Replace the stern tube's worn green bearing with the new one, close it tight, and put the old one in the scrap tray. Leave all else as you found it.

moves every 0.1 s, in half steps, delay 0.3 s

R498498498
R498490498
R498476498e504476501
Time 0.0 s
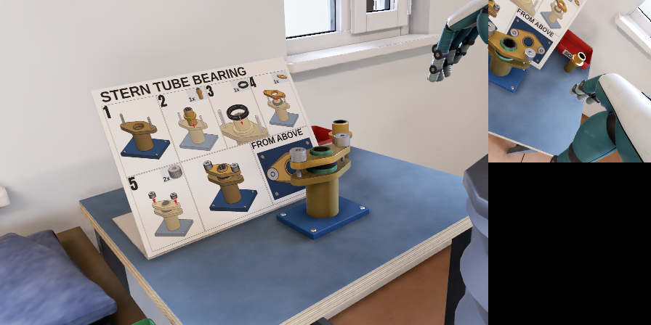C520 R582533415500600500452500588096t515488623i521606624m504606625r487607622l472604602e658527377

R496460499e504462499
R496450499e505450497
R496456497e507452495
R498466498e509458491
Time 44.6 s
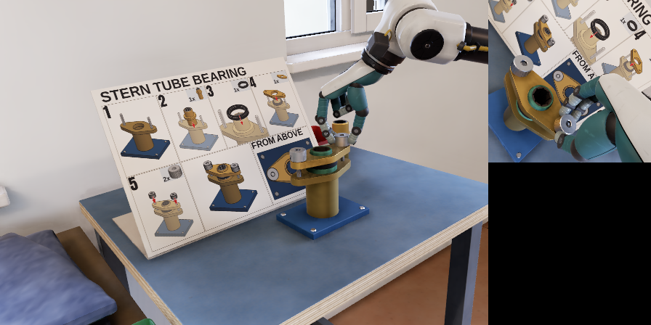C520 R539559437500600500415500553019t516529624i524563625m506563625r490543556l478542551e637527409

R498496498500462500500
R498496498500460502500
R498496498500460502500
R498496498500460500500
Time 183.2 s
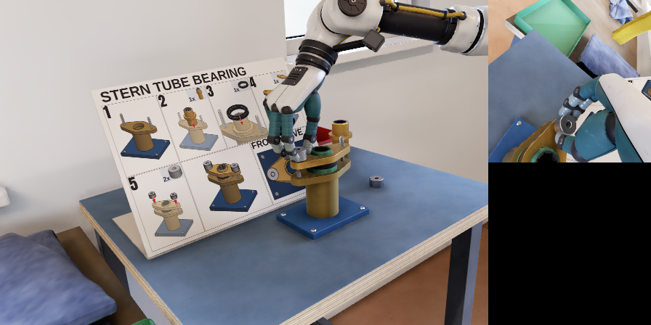C520 R518559422500600500423500436019t515528624i524562626m506563625r490543556l478542551e613519426

R498498500500460500500
R498496500500460500500
R498496500500460498500
R498498500502460498500
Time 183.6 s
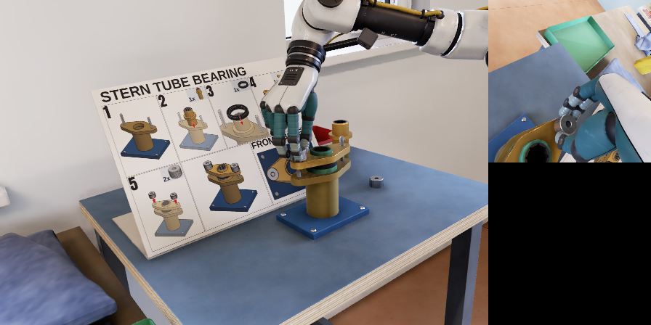C520 R518559422501600500445500417019t515528624i524562626m506563625r490543556l478542551e605520424

R498498500502460500500
R498498498500460500500
R498498498500468498500
R496498497500484498500
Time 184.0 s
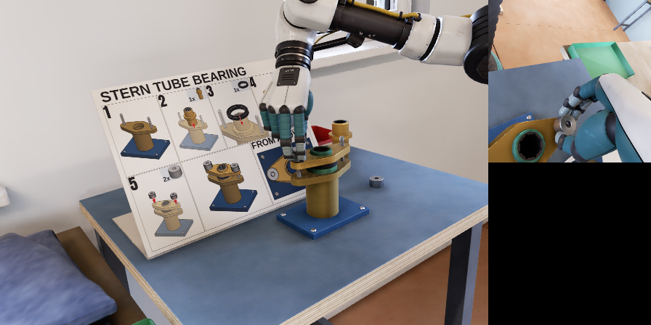C520 R518559422500600500471500404019t515529624i524562626m506564625r490543556l478542551e596522421

hold
hold
Rt499511497i499493498m500495498
Rt500504499i500498499m500498499
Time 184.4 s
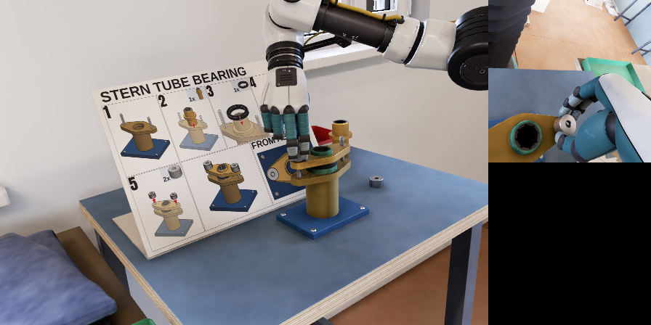C520 R518559422501600500489500401019t516528624i524562626m506563625r490543556l478542551e589523418

Rt500499500i500501500m500501500
Rt500497500i500503500m500503500
Rt499495500i499505500m500505500
Rt499490500i500512499m500510500r500499502l501498502
Rt499494500i500510500m500508500r500498506l500499503
R502496498i500505500r500499504l500498505
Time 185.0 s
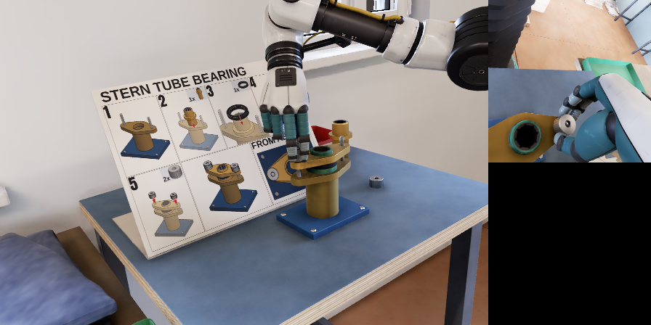C520 R517559422501600500489500401024t516526624i524564626m506565625r490543556l478542551e588523418

Rl500499504
Rt500501500r500500502l500500502
Rl501500502
Rr500500502
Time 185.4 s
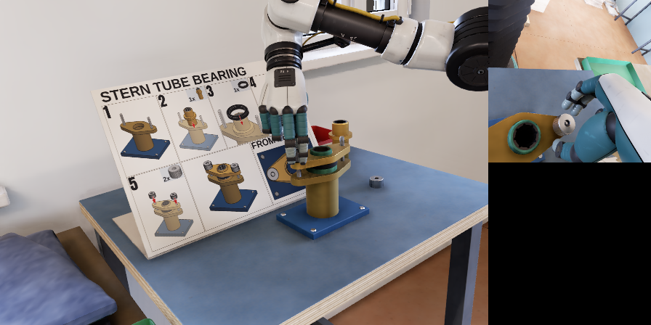C520 R517559422501600500489500401041t515519624i524575625m506574625r490541561l478540554e588523418

Rr500500502l500500502
R500498498500502500500r500500502l500500502
R500496498502516500500r500500502
R500496498502530500500
R502496498500538500500r500499501
R502496498500540500500
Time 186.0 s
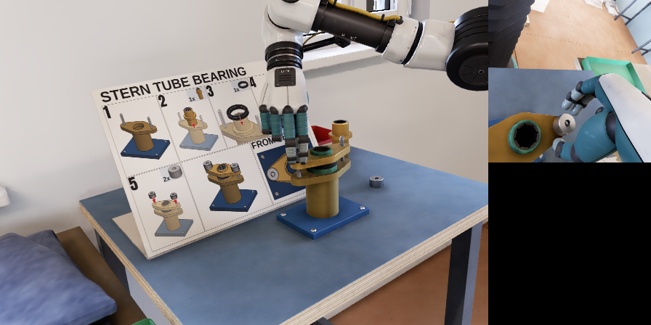C520 R517559422501600500488500401040t515520624i524575625m506575625r490541564l478540559e588523418

R502496498500542502500
R501496496500540502500
R501498496500540500500
R500498498500540500500
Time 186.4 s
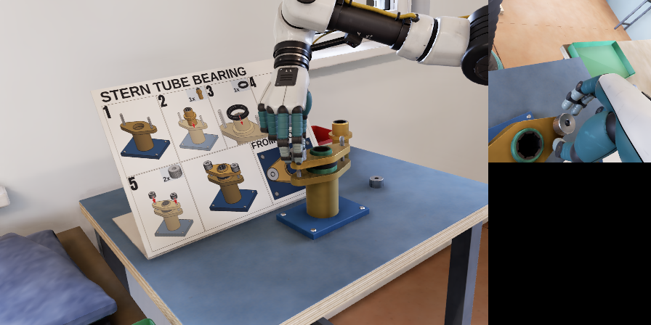C520 R517559423501600501464501407040t515520624i524575625m506575625r490540566l478539560e596522421

R500498498500540500500
R500496498500540502500
R500498498500540500500
R500498498500540500500
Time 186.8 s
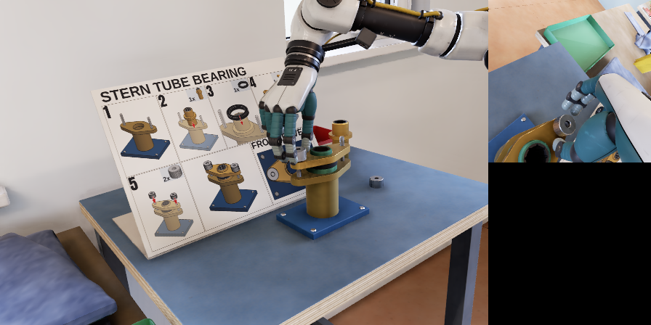C520 R517559422501600500438501421040t515520624i524575625m506575625r490540566l478539560e606520424

R500498498502540500500
R500496498502540500500
R500498498500540500500
R500498498500540500500
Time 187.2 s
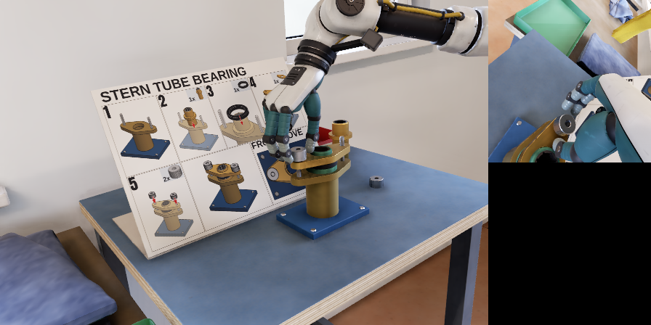C520 R517559422501600499418501442040t515520624i524575625m506575625r490540566l478539560e613519425

R500498498500540500500
R498498498500540500500
R498498498502540500500
R500498498502540500500
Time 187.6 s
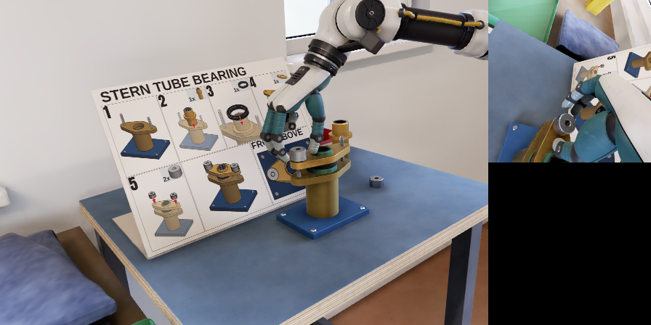C520 R518559423501600499405501469040t515520624i524575625m506575625r490540566l478539560e618520424

R500498498500540500500
R498498498500540500500
R498498498502540500500
R499498496502540498500
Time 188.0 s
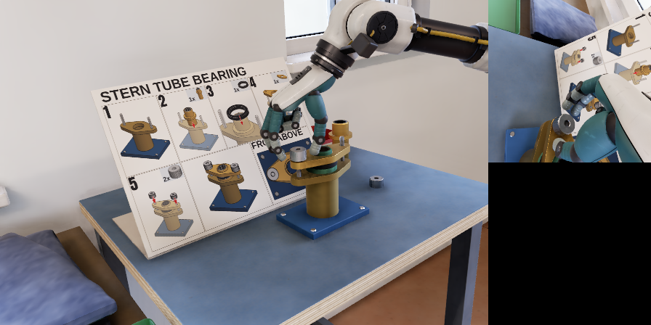C520 R518559423500600499400500494040t515520624i524575625m506575625r490540566l478539560e620526417

R499498496500540498500
R498498498500540500500
R500498498500540500500
R500498498500540498500
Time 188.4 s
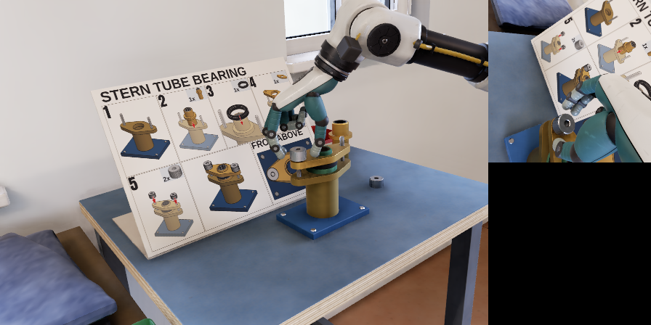C520 R518559423500600499404500527040t515520624i524575625m506575625r490540566l478539560e617534406

R498498498502540498500
R498498498502540498500
R499498496500540500500
R498498498500540500500
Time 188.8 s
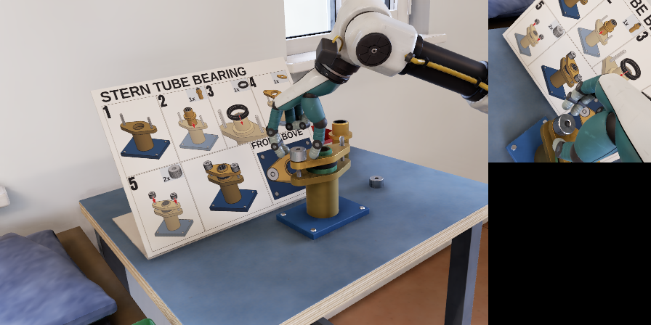C520 R518559423500600498416501553040t515520624i524575625m506575625r490540566l478539560e611540394

R498498498502540498500
R500498498502540498500
R501498496500540500500
R501498496500540500500
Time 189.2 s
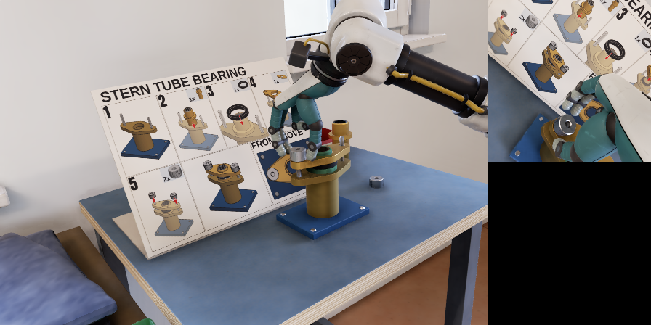C520 R518559422500600498435501576040t515520624i524575625m506575625r490540566l478539560e604544383

R498496498500540500500
R500498498500540498500
R500498498500540498500
R500498500502540500500
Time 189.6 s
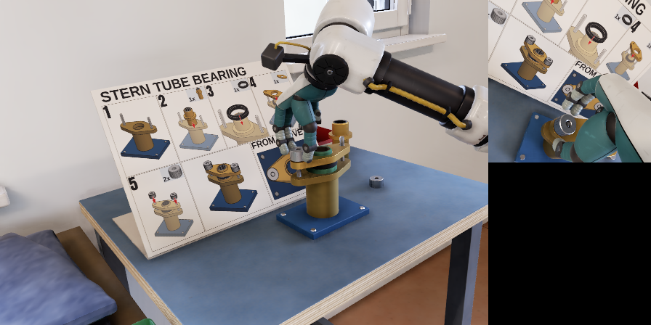C520 R518559422499600499459501591040t515520624i524575625m506575625r490540566l478539560e596545375

R498496500502540500500
R500496498500540500500
R500496498500540500500
R500498498500536498500
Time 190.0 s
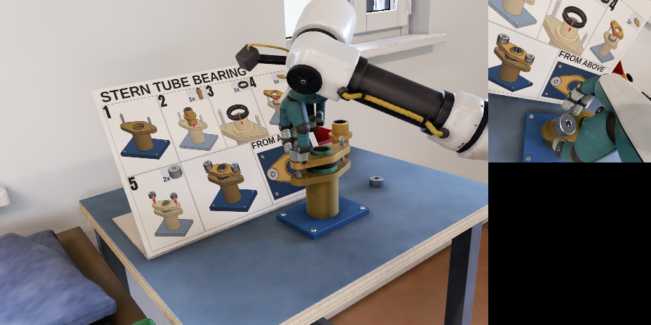C520 R518559422499600499488501599040t515520624i524575625m506575625r490540566l478539560e589544371

R500496498500524498500
R500498498
hold
hold
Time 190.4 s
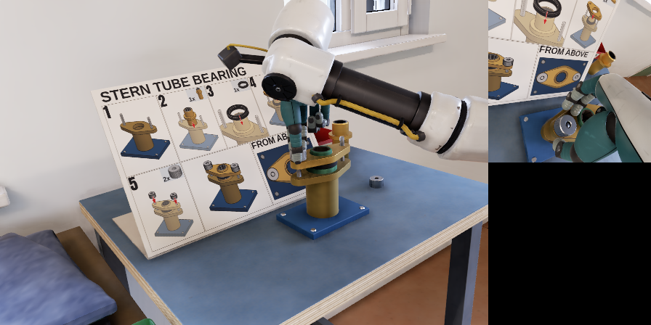C520 R517559423499600500516500599040t515520624i524575625m506575625r490540566l478539560e582542370

Rt500504500i500495500m500496500
hold
Rt500504500i500495500m500496500
Rt500503500i500495500m500496500
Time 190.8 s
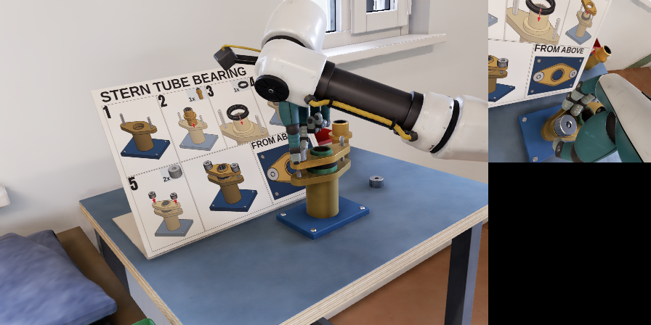C520 R517559423500600500520501598040t515520624i524575625m506575625r490540566l478539560e581541370

Rt500503500i500495500m500496500
Rt500503500i500495500m500496500
Rt500503500i500495500m500496500
Rt500503500i500495500m500496500
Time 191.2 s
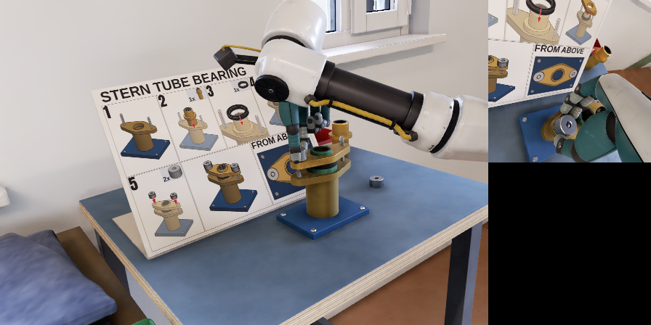C520 R517559423500600500520500598028t515525624i524567625m506569625r490540566l478539560e581541370

Rt500498500m500495500
Rt500502500m500499500
Rt501510498i499495498m500497498r500500499l501500499
Rt501517496i498493497m499495497r500500497l501500497
Rt501518495i498492497m499493497
Ri498491497r500500497l501500497
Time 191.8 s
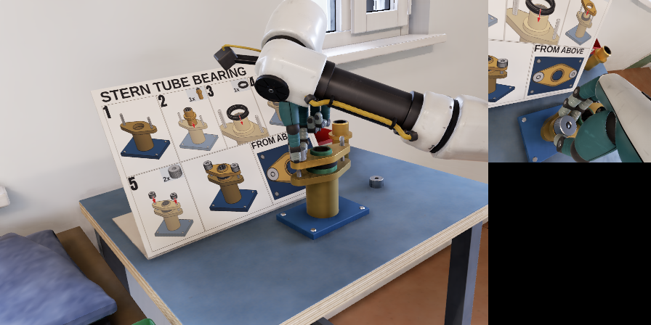C520 R517559423500600500520500598022t515526624i524562626m506564625r490540566l478539560e581541370

Rm500492497r500500497
Rr500500497l500500498
Rr500500497l500500498
hold
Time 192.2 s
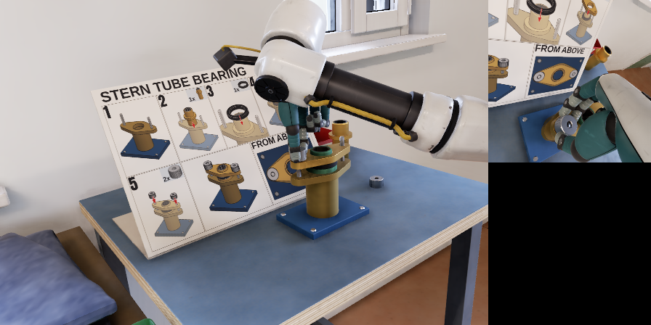C520 R517559423500600500520500598019t515528624i524562625m506563625r490540563l479539556e581541370

Rr500501497l500501498
R502496498500492500500
R502494498500476500500
R503494496500464502500r499501499l500501499
R500494498500460502500
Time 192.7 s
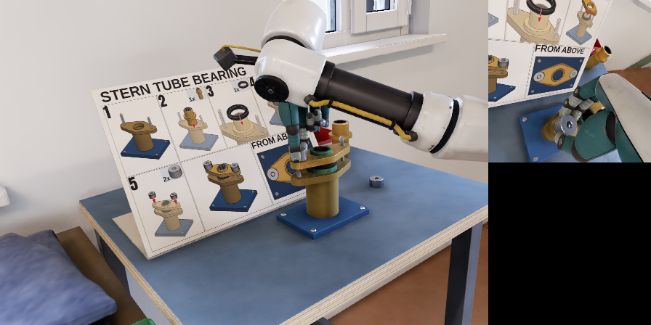C520 R517559423500600500520501598019t515528624i524562625m506563625r491540559l479540554e581541370

R500494498500458500500
R502494498502460500500t500517495r500502499l500501499
R502494498502460500500
R502494498500458500500
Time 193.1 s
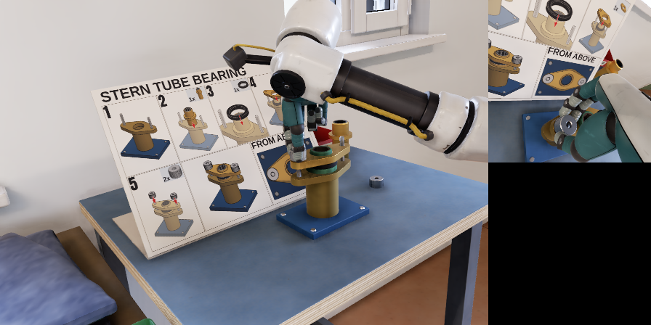C520 R517559423500600499502501600019t516528624i524562625m506563625r490541557l478541552e586543371

R502494498500458500500
R502494498500460502500
R503494496500460502500
R502494498500460500500
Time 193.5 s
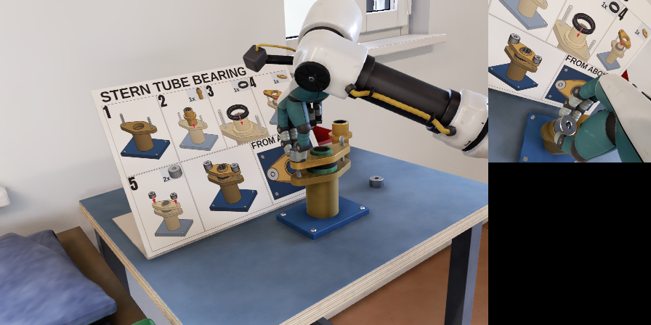C520 R517559422500600499469501595019t516528624i524562625m506563625r490543556l478542551e593544373

R500494498500460500500
R500494498500460500500t498517495m500494498
R502496498500460502500
R502496498500458502500
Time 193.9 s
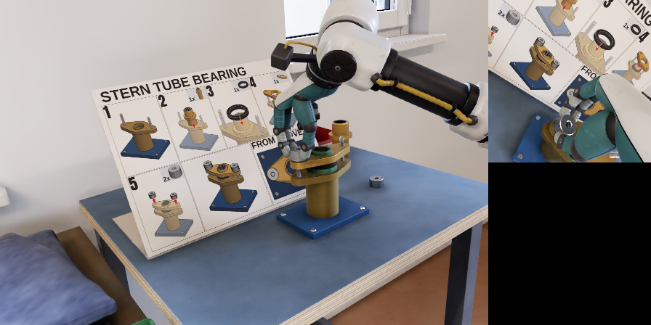C520 R517559422500600499443501582019t516528624i524562625m506563625r490543556l478542551e600544379

R502496500500458500500
R502496500500460500500
R502496500500460500500
R502496500500460500500
